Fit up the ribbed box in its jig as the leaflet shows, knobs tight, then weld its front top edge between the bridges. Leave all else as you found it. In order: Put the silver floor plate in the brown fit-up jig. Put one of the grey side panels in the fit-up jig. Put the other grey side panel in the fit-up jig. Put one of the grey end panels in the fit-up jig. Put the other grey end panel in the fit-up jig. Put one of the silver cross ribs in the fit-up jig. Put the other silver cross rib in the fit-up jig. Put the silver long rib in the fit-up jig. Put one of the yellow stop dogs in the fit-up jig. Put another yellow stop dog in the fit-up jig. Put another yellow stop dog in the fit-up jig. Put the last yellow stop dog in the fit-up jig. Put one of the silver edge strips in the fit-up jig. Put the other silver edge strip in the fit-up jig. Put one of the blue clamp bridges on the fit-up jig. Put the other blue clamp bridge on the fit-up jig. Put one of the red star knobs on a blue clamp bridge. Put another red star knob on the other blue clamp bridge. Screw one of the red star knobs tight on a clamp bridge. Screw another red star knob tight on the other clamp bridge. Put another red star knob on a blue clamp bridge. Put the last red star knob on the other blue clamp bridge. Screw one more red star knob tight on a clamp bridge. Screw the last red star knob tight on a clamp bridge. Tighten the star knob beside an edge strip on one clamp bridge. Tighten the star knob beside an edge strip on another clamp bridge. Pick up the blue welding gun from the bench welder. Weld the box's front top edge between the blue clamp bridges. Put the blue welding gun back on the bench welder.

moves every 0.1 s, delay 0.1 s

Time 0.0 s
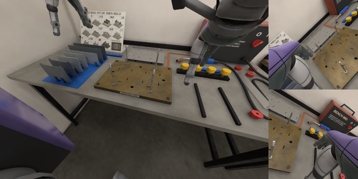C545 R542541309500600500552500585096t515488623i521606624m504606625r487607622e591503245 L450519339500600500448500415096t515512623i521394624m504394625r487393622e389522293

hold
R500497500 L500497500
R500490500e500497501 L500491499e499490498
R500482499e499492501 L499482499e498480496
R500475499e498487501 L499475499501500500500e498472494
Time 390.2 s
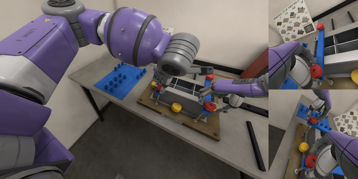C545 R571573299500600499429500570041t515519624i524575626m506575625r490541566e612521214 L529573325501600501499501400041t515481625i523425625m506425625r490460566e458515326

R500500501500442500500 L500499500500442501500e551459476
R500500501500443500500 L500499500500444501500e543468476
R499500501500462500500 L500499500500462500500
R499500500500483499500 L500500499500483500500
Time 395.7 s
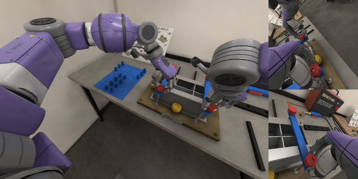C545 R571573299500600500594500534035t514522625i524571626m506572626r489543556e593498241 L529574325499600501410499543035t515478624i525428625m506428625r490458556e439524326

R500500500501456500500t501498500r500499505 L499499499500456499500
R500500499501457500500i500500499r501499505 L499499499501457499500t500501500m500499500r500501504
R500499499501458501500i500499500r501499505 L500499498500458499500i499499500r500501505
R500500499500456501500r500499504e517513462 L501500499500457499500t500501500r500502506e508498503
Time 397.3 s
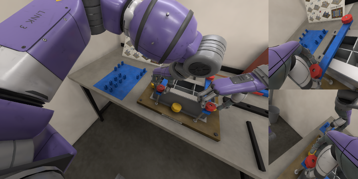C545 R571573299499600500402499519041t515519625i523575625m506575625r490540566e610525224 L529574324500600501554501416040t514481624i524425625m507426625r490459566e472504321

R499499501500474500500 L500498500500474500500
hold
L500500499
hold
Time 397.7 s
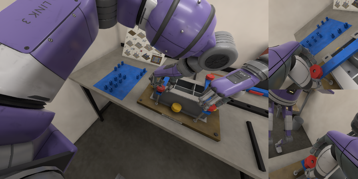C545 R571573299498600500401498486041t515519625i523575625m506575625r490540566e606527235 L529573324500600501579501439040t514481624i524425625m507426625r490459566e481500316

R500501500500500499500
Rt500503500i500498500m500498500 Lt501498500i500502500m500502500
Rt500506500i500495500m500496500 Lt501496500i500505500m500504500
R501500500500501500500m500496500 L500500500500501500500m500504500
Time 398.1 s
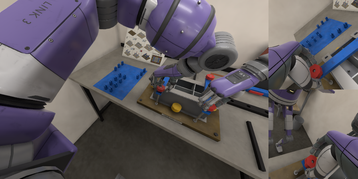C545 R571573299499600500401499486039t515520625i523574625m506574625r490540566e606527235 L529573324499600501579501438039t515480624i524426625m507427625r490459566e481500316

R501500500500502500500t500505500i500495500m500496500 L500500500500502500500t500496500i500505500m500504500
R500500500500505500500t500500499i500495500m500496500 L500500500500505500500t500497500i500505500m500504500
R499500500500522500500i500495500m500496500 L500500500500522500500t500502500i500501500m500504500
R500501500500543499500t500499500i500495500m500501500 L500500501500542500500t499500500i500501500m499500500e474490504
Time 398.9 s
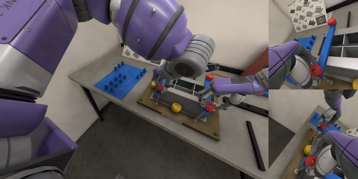C545 R571573299501600499422501562029t515525624i524568625m507570625r490540565e612524219 L529574325500600501508501400029t515475624i524431625m506431625r490459564e467497319

R500500501502544500500t501516496i498491498r500500497 L500500501500543499500i499510498m500509498r500500497
R500500501501542500500 L500499500500542500500m500508498
R500501500500542500500r500500497e499494500 L500499500499542500500r500500497
R501501500500543500500 L501500500499542500500
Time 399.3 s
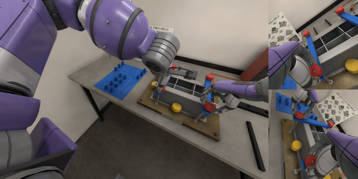C545 R571573299501600500473500596028t515525624i524567625m507569625r490540561e612517210 L529574325500600501449501414028t515475624i524432625m506432625r490459561e448502322

R501501501501544500500r500501497 L500500500499543500500r500499497e467510497
R502501501501545500500 L500500500499544500500
R502501500501544500500 L500500500500543500500
R501501500500542500500t500516496r500501498 L500500500500541500500r500499498
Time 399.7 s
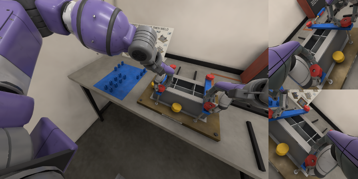C545 R571573300501600501533499594028t516525624i524567625m507569625r490541558e611515216 L529574325500600500409500459028t515475624i524432625m506432625r490458558e435507321

R501501500500540500500e485491536 L501500500500539500500e495526506
R501501500500541500500 L501500500499540500500e500537509
R501501499500544500500 L500500500499543500500
R501501499500546500500e478496538 L500500500499546500500e519536510
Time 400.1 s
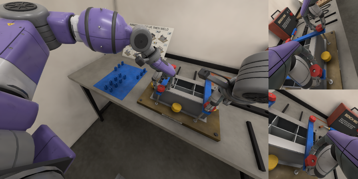C545 R571573300501600501580499560028t515525624i524567625m507569625r490542556e605512231 L529573325500600500401500515028t515475624i524432625m506432625r490458556e432516323

R501502499499551500500e469482539 L500500499500552500500
R500502499499556500500e461470537 L499500500500557500500
R500502498499558500500e459470532 L500500500500559500500
R500501498500551500500e467481524 L500500500500551500500
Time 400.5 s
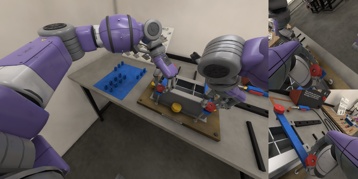C545 R571573300501600500600499490028t515525624i524567625m507569625r490542556e593505246 L529574325500600499438501578028t515475624i524432626m506432625r490458556e444527327

R500501499500530500500 L500500499501531500500
R499501498500511500500
L499499500501502501500
hold
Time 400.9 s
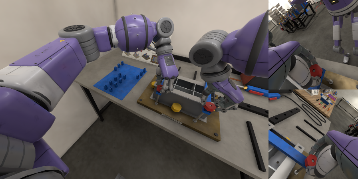C545 R571573300501600501589499454028t515525624i524567625m507569625r490542556e585501252 L529574325501600500471501596028t515475624i524432626m506432625r490458556e457528327

Rt499516496r500501499
R500500500500500500500
hold
hold
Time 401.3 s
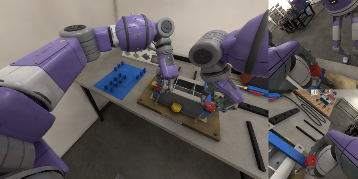C545 R571573300502600501589499454028t515525624i524567625m507569625r490543555e584501252 L529573325500600499471501596028t515475624i524432626m506432625r490458556e457528327

hold
R500500500500500500500
hold
hold
hold
R500500500500500500500
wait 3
Rt499516496i499493498m500493498 Lr500499500
R499501499500498500500t499507498i500497499m500497499 L499500500500499500500t501493499i499504499m500504499
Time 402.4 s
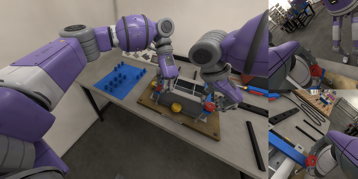C545 R571573300502600501588499453028t515525624i524567625m506569625r490543555e584501253 L529574325500600499471501596028t515475624i524432626m506432625r490458556e457528327

R499502498499494501500t500499500i500501500m500500499 L499500500500494500500t500501500i500499500m500500501r500501500
R499502498499475501500m500501500 L499500500501475500500m500499500r500501500
R499501499500455501500t500498500i499502500m500502500 L499500500501455500500t500501500i500498500m500498500e456495498
R498500499500444501500t500498500i500502500m500503501 L498500500501445500500t501502500i500498500m500498499
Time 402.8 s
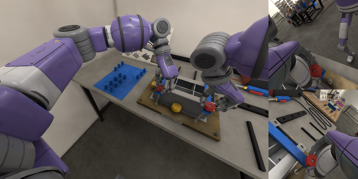C545 R571574300501600500597499475031t515523624i524569625m506570624r490543555e586500251 L529574325500600500450500587031t514477624i525430626m506430626r490458556e453528327

R499499499500443501500t500497500i500503500m500504500e526493463 L499500500500442499500t500503500i500497500m500497500
R499500499500447501500t500496500i500505500m500504500r500498504 L500499500500445499500t500504500i500495500m500495500r500501504e461484491
R499500499501452500500t500497500i500505500m500502500r500499505e532513460 L500499499500450498500t500503500r500502506
R500500499501455500500i500503500r500499505 L500499498500455499500i499498499m500498499r500502506
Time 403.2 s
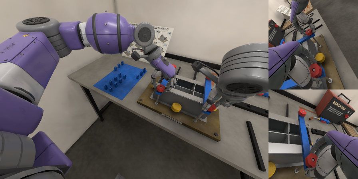C545 R570574299500600500586500551039t515520624i524573625m506574625r490542557e596498237 L529573325499600501404499526039t515480624i524426626m506426626r490459558e435524325

R501500499501457501500r500499506 L500500498500457499500r500501506e493483495
R501500500500457501500r500499505 L500500499500456499500m500501500e500490498
R501500500500457501500r500499504 L500500499500456499500r500500503
R501501499500455501500e512512468 L500500500500455500500
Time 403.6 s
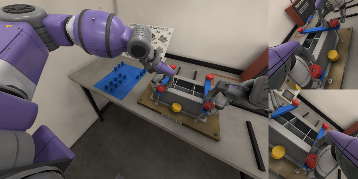C545 R570574299499600500540501592041t515519624i524575625m506575625r490541564e606504222 L529574325499600500406500465041t515481624i524425625m506425625r490460565e431517323

R502499500500455501500 L502498500501455499500e528495506
R502500500500458501500r500500501 L501499499501457500500
R502500501501461501500 L500500499500459500500
R501500501501461501500e507526498 L501500500500460500500
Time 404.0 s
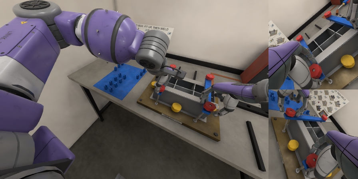C545 R570574299500600499479501598041t515518624i524575625m506575625r490540566e610509211 L529573324500600500444500417041t515481624i523425625m506425625r490460566e440516325

R501500501500458501500e507539506 L501501500500458501500e546493501
R501501500500456501500 L501501499500456501500
R502500500500452500500e499535525 L501500499500452501500e549483493
R501500501501447500500 L500501499499447501500e552471485
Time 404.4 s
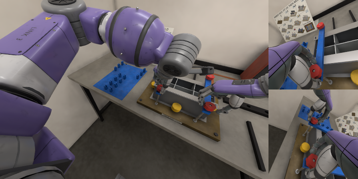C545 R571574299499600499427500569041t515518624i524575625m506575625r490541566e612521213 L529574324501600500502500400041t515481624i523425625m506425625r490460566e457514326

R500501501500443500500 L500500500500443501500e551466479
R500501501500441500500 L500500500500441501500e547472477
R499500501500456500500 L500499500500456501500e532483483
R499500501500477500500 L501498500500477500500
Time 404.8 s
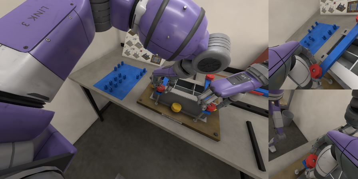C545 R571574299499600500400499497041t515518624i524575625m506575625r490541566e608529230 L529574324500600501572500431041t515481624i523425625m506425625r490460566e476502318

hold
hold
Ri500499500 Li500499501m500501500
Rt500505500i500495500m500496500 Lt500496501i500504501m500505500
R500500500500501499500 L499500500500501500500t500496500m500505500
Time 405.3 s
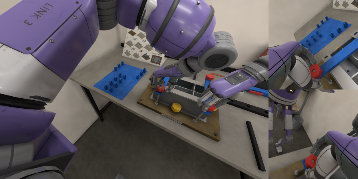C545 R571574299499600499401499486041t515518624i524575625m506575625r490541566e606529235 L529574324500600501579500439041t515481624i524424625m506425625r490460566e481501316

R500500500500502500500i500495500m500496500 L499500500500502500500t500495500i500506500m500505500
R500500500500506500500t500501500i500495500m500496500 L500500500500506500500t500495500i500506500m500505500
R500500500500524500500t500499500i500495500m500496500 L500500500500524500500t500499500i500506500m500505500
R500500500500545499500i500495500m500496500 L500500500500544500500i500502500m500501500e476490503
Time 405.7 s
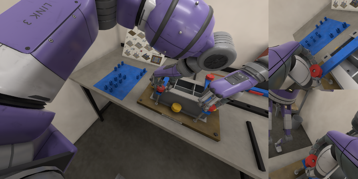C545 R571574299499600499401499490032t515522624i524569625m506570625r490541566e606529234 L529574324500600500577500436031t515477625i524430626m506431626r490460566e480501316

R501500499501556500500t501501500i500499500m500501500e517491453 L500500499500555500500t500493498i500503498m500503498
R501499500501557500500t501508499i499497499m500497499r500500499 L500500499500557500500t500485496i499506498m500506497r500500497
R501499501501553500500t501514497i499494498m500493498r500500497e508482463 L500500500499553500500t501482495i499509497m500509496
R501499501502548500500t501517496i498491497m499490497 L500500500499548500500t500484496m500509497r500500497e451515511
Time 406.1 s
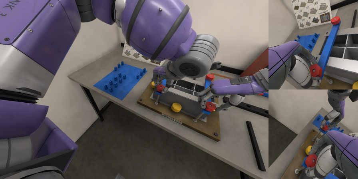C545 R571574299500600499418501557031t515523624i524568626m507571626r490541566e612526218 L529574325500600500516500401029t516475624i524431625m506431625r490460565e467497319

R501499500502546500500t501515496r500500497 L500500500500545500500i499510498r500500497
R501500500501545500500t501516497i498491498m499490497r500500497 L500500500500544499500r500500497
R502499500500544500500 L500500500499543499500
R502499500501544500500i499490498r500500497e498498510 L500500499499543500500r500499497e462511498
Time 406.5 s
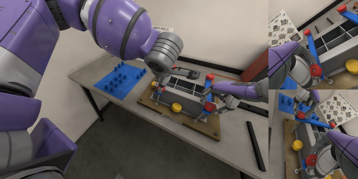C545 R570574299501600500470500595027t516526624i524567625m506569626r490541562e613520210 L529574324500600500452500412028t515475624i524431625m506432625r490460561e447503322

R502499500501546499500t500514496r500501497 L500500499499546500500
R502499500501547499500 L500500499499546500500
R502499500501543499500t499514496r500501497e490491532 L499500499499542500500r500499498
R502499499500541500500 L500500499500540500500
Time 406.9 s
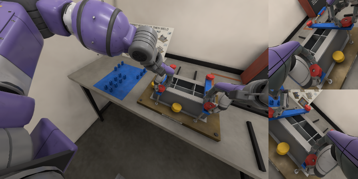C545 R571574299501600500532500595027t517526624i524567626m506569626r490541558e611518217 L529574324499600500409499458028t515475624i524431625m506432625r490459558e434508321

R501499499500540500500 L500500499500540500500e498525506
R501499499500542499500t498515496r500501499 L500500499499542500500r500499499e505537510
R501499498499544499500 L500500500499544500500
R501500498499548500500e472483539 L500500499499548500500
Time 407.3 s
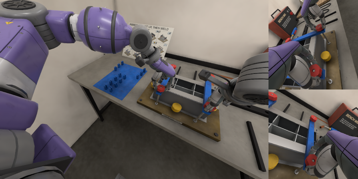C545 R571574300500600501579499561027t516525624i524566626m506569626r490542556e605516232 L529574325499600500401499514028t515475624i524432625m506432625r490458556e433518323

R500500498499554500500e463466538 L500500499500554500500
R500499498499558499500e457460535 L499500499500558500500
R500499498499558499500e460470529 L500500499500558500500
R500498498500544500500e472484520 L500500499500544500500
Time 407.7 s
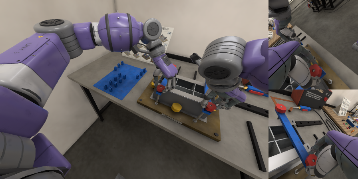C545 R571574300501600500600499492027t516525624i524566626m506568626r490543556e592505247 L529573324500600500436500577028t515475624i524432626m506432625r490457556e446525327

R499498498500522500500 L500500499500522500500
hold
hold
R500500499500500500500
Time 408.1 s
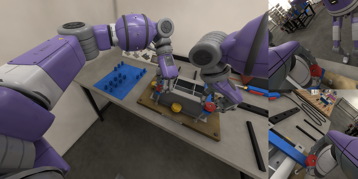C545 R571574300501600500589499454027t515525624i524566626m506568626r490543556e585501252 L529574325500600499471501596028t515475624i524432625m506432625r490457556e457527327

hold
R499499499
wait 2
R500500499500500500500
hold
Ri499493498m500492497 Lt502483496
hold
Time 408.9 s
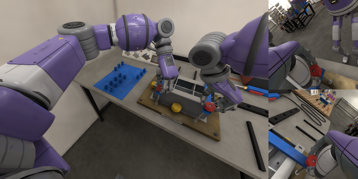C545 R571574300502600501588499453027t515524624i524565626m506568626r490543556e585501253 L529574325500600500471500596028t515475624i524432625m506432625r490457556e457526327

Rt500511498i499496499m500495498 Lt501489498i499505499m500505499
R499499498499498501500t500503500i500499500m500499500 Lt500497500i500501500m500501500
R498498498499491501500t500499500i500501500m500501500 L499500500500492500500t500501500i500499500m500499500
R497499498499471501500t500499500i500501500m500502500 L499500500501471500500t500501500i500499500m500499500
R497499499499452501500t499498500i500502500m500502500 L498500500501452500500t500502500i500498500m500498500e453494497
R497500499499442501500t499498500i500502500m500503500 L498499500501443499500t500502500i500497500m500498500
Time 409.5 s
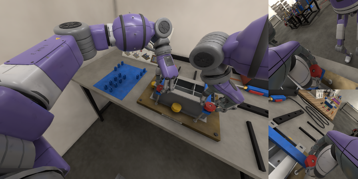C545 R571574300501600500595499469031t516522625i524567626m506569626r490543556e586500250 L529574325499600500455500590032t514477624i524431626m506430626r490457556e452527327

R498500499500443501500t499495500i500507499m500506500r500499502e526494463 L499499500500443499500t500504500i500494500m500495500r500501502
R499500499500449501500t500497500i499507499r500499505e528503462 L500499500500449498500m500495499r500501505e465482490
R499499499500454501500r500499505e530515462 L500499499500454498500t501502500i500497500r500503506
R500500499500458501500i500502500r500499506 L500499499500457499500m500499500r500502506
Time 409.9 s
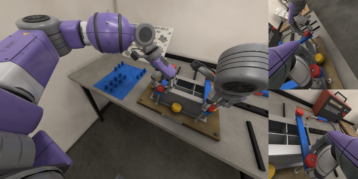C545 R570574299500600500589500546041t515518625i524574625m506575626r490542558e597499237 L529574325499600501405499532040t514480624i524425626m506425626r490458558e434521324

R501501499500459501500t500501500i500499500m500500499r500499505 L500500499500458499500i500501500m500501500r500501505e494480494
R500500500501460501500r500499504 L501499499500460499500e501489498
R500500499500459501500m500499500 L501499499500459500500r500499502
R501500499500456501500r500500501e513511466 L501500500500455500500
